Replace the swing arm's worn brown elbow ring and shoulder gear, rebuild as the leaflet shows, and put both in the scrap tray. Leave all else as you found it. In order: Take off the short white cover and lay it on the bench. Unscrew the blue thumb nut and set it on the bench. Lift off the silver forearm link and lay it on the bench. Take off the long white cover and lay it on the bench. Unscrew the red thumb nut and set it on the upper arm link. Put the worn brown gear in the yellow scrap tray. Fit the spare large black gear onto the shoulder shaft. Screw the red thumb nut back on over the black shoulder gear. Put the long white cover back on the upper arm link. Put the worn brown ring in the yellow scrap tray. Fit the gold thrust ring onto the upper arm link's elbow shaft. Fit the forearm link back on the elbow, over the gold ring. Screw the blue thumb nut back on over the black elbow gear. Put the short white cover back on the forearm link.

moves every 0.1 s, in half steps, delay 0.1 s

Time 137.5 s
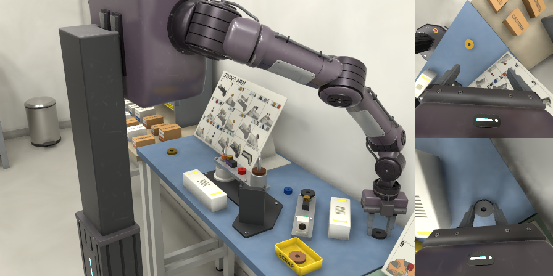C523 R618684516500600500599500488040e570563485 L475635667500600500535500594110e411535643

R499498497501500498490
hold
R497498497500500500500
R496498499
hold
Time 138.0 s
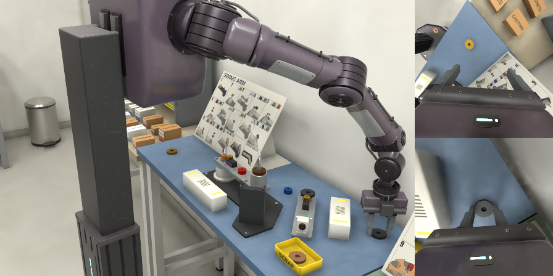C523 R617684516500600500599500488040e570563485 L475635667500600500535500594110e411535643

hold
hold
R494466500
R487434506
R472420519
R451424533
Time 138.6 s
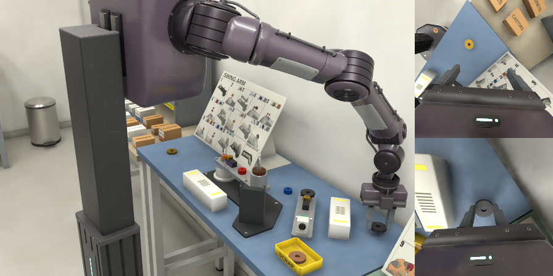C523 R616677517500600500599500488040e573557480 L475635667500600500535500594110e411535643

R436440547499498502500e509460493
R425458558
R419470564500498500500
R417474563500498500500
R418476561
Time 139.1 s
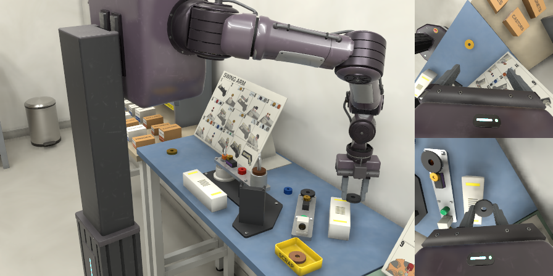C523 R596661533500600500599500489040e575547477 L475635667500600500535500594110e411535643

R420476562500498500500
R420474562
R420474562500498500500
R418476561
R418476561499498502500
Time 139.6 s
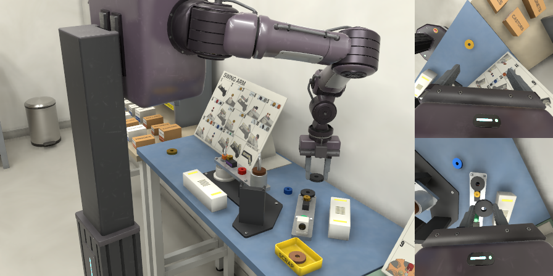C523 R576655549501600500600499491040e575547486 L474635667500600500535500594110e411535643

R420476562
R420476562502498501500e484496571
R418476559e480498571
R420474560500498500500
R418476559500498500500
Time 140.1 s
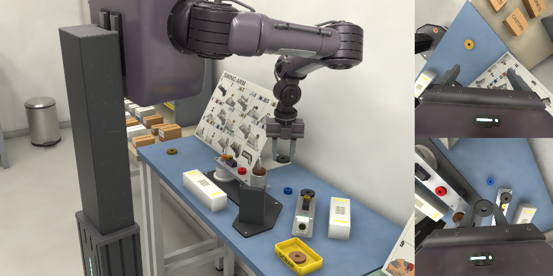C523 R553649567500600500600500492040e572547503 L475635667500600500535500594110e411535643

R420474562500498500500
R420474562
R418476561500498500500e452486578
R418476561e445476580
R420480560502498501500e441486572
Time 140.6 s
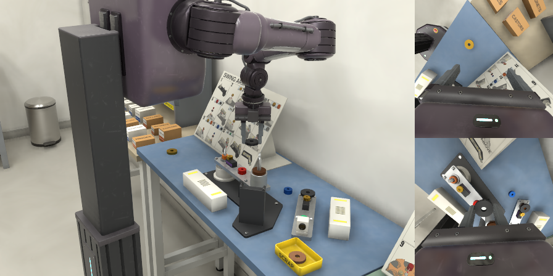C523 R528641587500600499600500494040e558545528 L475635667500600500535500594110e411535643

R426506556
R435534549500498500500
R459552530
R481554510e465540513
R496532499
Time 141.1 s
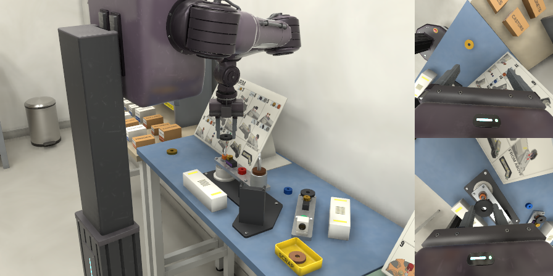C523 R512647600500600499600500495040e544549540 L474635667500600500535500594110e411535643

R502510494
R501500496
hold
hold
R499508497
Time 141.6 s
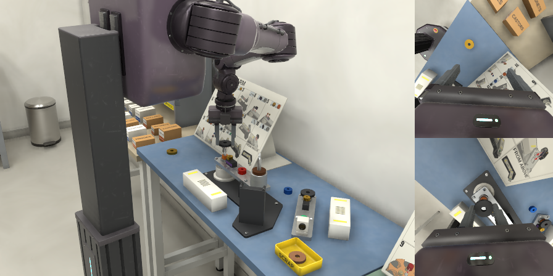C523 R512651600500600499600500495040e542553540 L475635667500600500535500594110e411535643

R500516496
R500516494
R500514496503500499500
R499512497
R499512497
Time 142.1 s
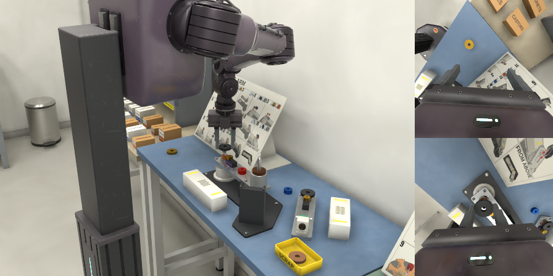C523 R512655600500600500600500495040e542555540 L475635667500600500535500594110e411535643

hold
R500500496
hold
hold
hold
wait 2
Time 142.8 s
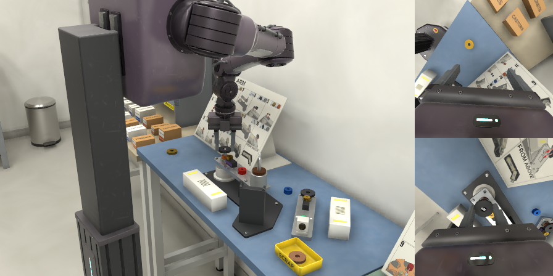C523 R512657600500600500600500496040e541555540 L474635667500600500535500594110e411535643

hold
R500498496
hold
R501498496
hold
R500502496
R499510497
R499516497
R499518497
R499512497500500500515
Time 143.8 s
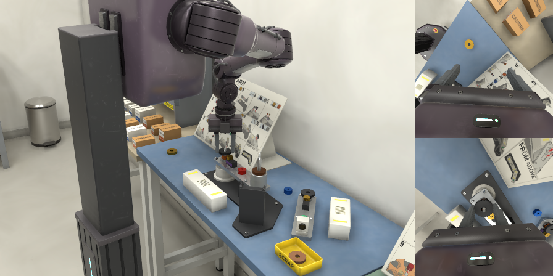C523 R512660600500600500600500496040e540557540 L474635667500600500535500594110e411535643

hold
R500500496
hold
hold
hold
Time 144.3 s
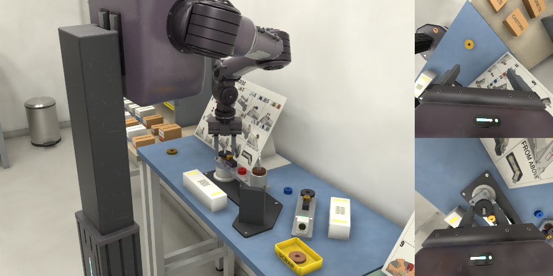C523 R512661600500600500600500496050e540558540 L475635667500600500535500594110e411535643

hold
hold
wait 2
R499470497 L506500483500500500460
R499440497500500500522 L517502466500500500460
R502418494 L529504445500500500460
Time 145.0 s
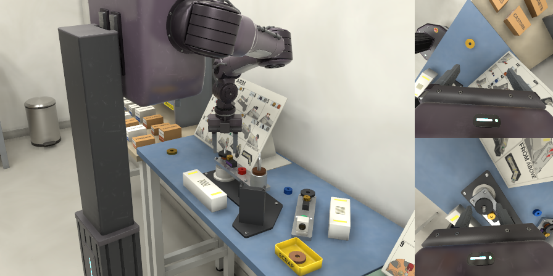C523 R512655600500600500600500496055e542554540 L476636664500600500535500594110e412535643

R504406489 L540506425
R512404473e537442486 L547508413500500500460
R524412453e548424473 L549510407500500500460
R538438431e553414460 L552510406500500500468e559502513
R548466411e559430443 L551510408
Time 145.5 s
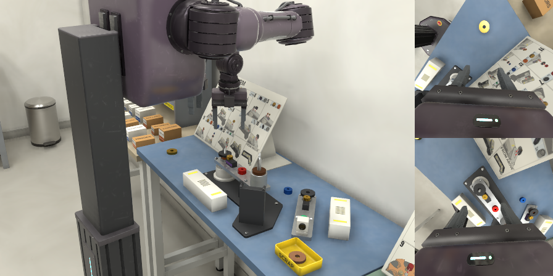C523 R516633593500600501600500496077e552541535 L488638643500600500535500594057e420537645

R551486404e561464429 L551510408
R553500402e557488421 L550512405
R553506402e553492415 L549510407
R551506404e545494412 L548508409
R551506404e538494409 L548510409
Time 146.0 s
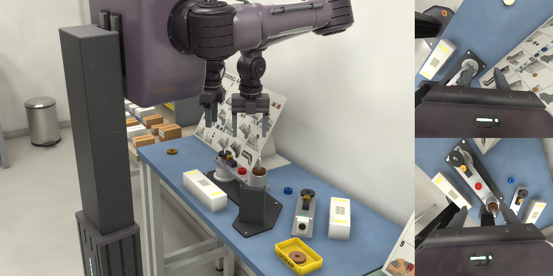C523 R532631564500600500600500496077e570530509 L504642616500600500535500594047e445540646

R553504402e533500399 L549510407
R553504402 L549510407
R551506402 L551510408
R552506404 L549510407
R552506404 L548512411
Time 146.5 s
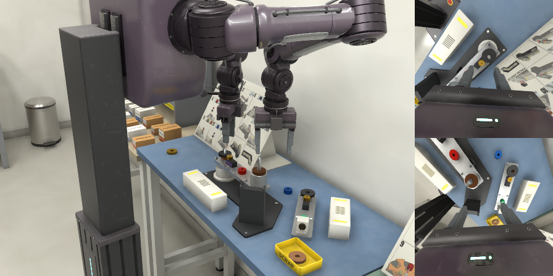C523 R546633540500600500600500496077e576529485 L517645593500600500535500594047e465545640

R552504404 L544516420
R552504404 L535522434
R550504405e465514382 L518520462501500498500
R549504407 L502516488
R547504413 L497508501
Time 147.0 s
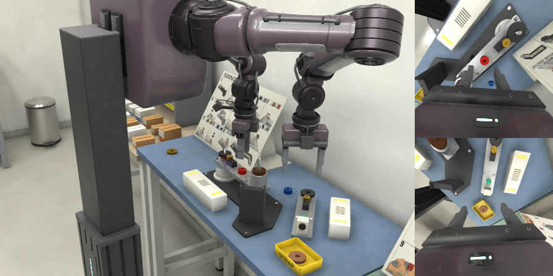C523 R561634513500600500600500496077e570531451 L526650576500600501535500594047e482552628

R543502424
R529502445
R516502468
R509500482
R504498489
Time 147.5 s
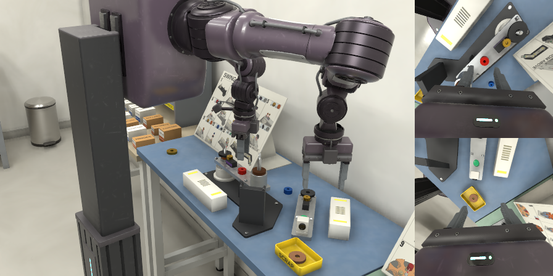C523 R571635497500600500600500496077e559534432 L526651576500600500535500594047e482553628

R502498494
hold
L496498499
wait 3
R495498502 L497500503
R494498504 L494500504
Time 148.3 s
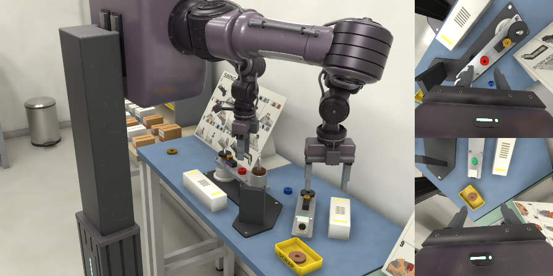C523 R571635496500600500600500496077e558534431 L526651576500600500535500594047e482553628

hold
hold
hold
L496520500
L495542502
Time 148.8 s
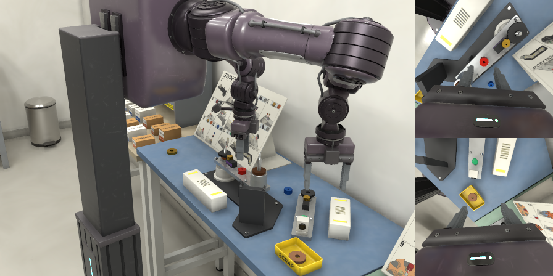C523 R571635497500600500600500496077e558534431 L526651576500600500535500594047e482554628

L495552502e507518488
L497550501500500500500e507520486
L497540501e502520490
L496528500
L496514500
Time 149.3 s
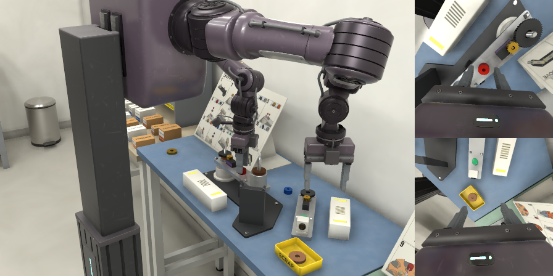C523 R571635497500600500600500496077e558534431 L525664577500600500535500594047e482559625

L497502501
hold
L497498501500500500460
L497498501500500500460
L498498499500500500460
hold
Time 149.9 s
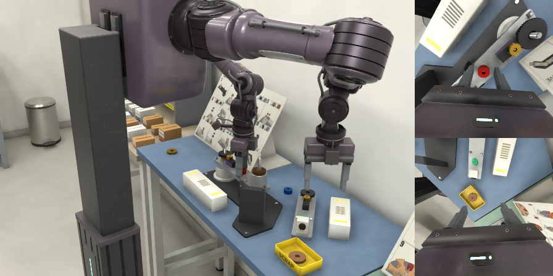C523 R571635497500600500600500496077e558534431 L525665577500600500535500594045e482559625

L498498499500500500462
L497500501
hold
hold
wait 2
L497474501
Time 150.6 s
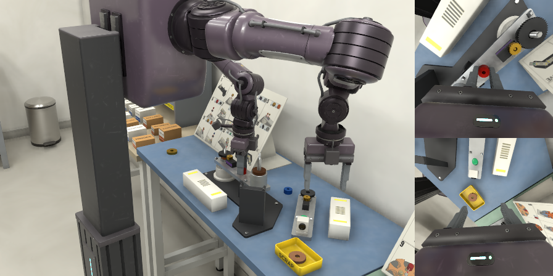C523 R571635497500600500600500496077e558534432 L525665577500600500535500594025e482560625

L497446501
L497428501
L493424502500496500500
L486440516500484500500e485468522
L479464535500472500500e473478526
